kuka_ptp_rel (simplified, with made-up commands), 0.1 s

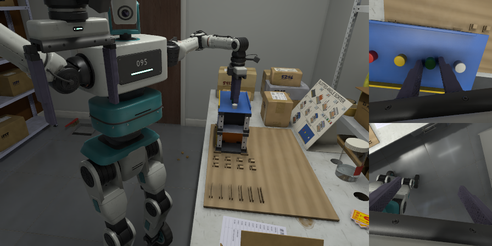R joints -11 130 35 97 -47 101 -152, 371 -347 488, 0 0 -100, 0 -100 0, 128. L joints 79 106 -74 124 96 -94 66, 274 467 253, 0 0 -100, 74 -67 0, 36. Torso joints 399. Base. Camera 833 -583 684, -58 69 -44, 77 64 1

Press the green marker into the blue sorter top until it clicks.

L: PTP_REL {A1 0.76, A2 -0.59, A3 2.43, A4 0.12, A5 1.58, A6 -2.74, A7 0.98}
L: GRIP(75.9)
